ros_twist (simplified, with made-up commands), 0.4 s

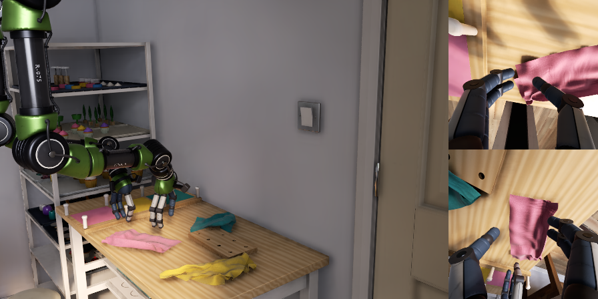R 445 -108 874, -4 8 -100, -83 -55 -1, 79, tips 0 -49 146, 12 47 147, -12 48 147. L 385 66 844, 2 1 -100, 13 -99 -1, 29, tips 0 24 145, 12 -23 147, -12 -23 147. Base. Camera -204 -1303 1383, 59 78 -21, 80 -60 -3

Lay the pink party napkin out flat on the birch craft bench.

right_twist: {linear: {x: 0.000, y: 0.000, z: 0.000}, angular: {x: 0.00, y: 0.00, z: 0.00}}
right_gripper: {position: 0.079}
right_thumb: {thumb_x: 0.000, thumb_y: 0.000, thumb_z: 0.000}
right_index: {index_x: 0.000, index_y: 0.000, index_z: 0.000}
right_middle: {middle_x: 0.000, middle_y: 0.000, middle_z: 0.000}
left_twist: {linear: {x: 0.024, y: -0.019, z: -0.031}, angular: {x: 0.00, y: 0.04, z: 0.63}}
left_gripper: {position: 0.030}
left_thumb: {thumb_x: 0.000, thumb_y: 0.000, thumb_z: 0.000}
left_index: {index_x: 0.000, index_y: 0.000, index_z: 0.000}
left_middle: {middle_x: 0.000, middle_y: 0.000, middle_z: 0.000}
cmd_vel: {linear: {x: 0.000, y: 0.000}, angular: {z: 0.000}}
